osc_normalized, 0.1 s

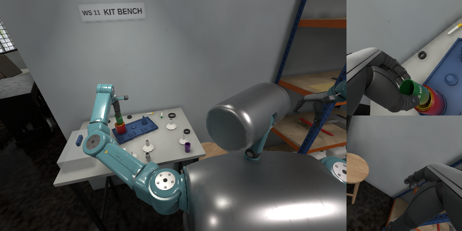R 415 -386 223, 0 0 -100, 100 0 0, 96, tips 15 -12 123, 21 106 124, 4 106 125. L 688 517 143, 1 0 -100, -97 -25 -1, 31, tips 15 -21 125, 21 -67 125, 3 -68 126. Base. Camera -119 222 616, 84 -3 -53, -7 -100 -4

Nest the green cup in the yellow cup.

[0.000, 0.000, 0.000, 0.000, 0.000, 0.000, -1.00, 0.000, 0.000, 0.000, 0.000, 0.000, 0.000, 0.000, 0.000, 0.000, -0.001, 0.003, -0.002, 0.000, 0.000, 0.000, 0.65, 0.000, 0.000, 0.000, 0.000, 0.000, 0.000, 0.000, 0.000, 0.000, 0.000, 0.000, 0.000]
